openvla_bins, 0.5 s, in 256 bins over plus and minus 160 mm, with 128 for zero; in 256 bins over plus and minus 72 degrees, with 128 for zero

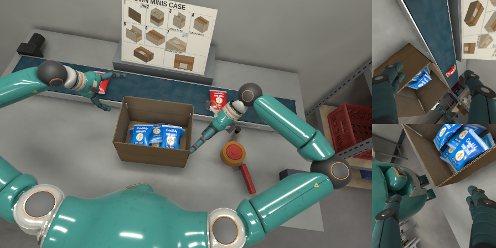R 50 61 768, -61 64 48, 40 -28 87, 126, tips 0 -75 146, 12 74 147, -12 74 147. L -270 -121 818, 43 8 90, 53 -83 -18, 122, tips 0 71 146, 12 -69 147, -12 -69 148. Base. Camera 1745, 11 -46 -88

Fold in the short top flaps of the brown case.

58 132 151 128 127 126 255 128 128 128 128 128 128 128 128 128 189 152 158 128 127 126 254 128 131 127 128 127 127 128 126 127 128 128 128
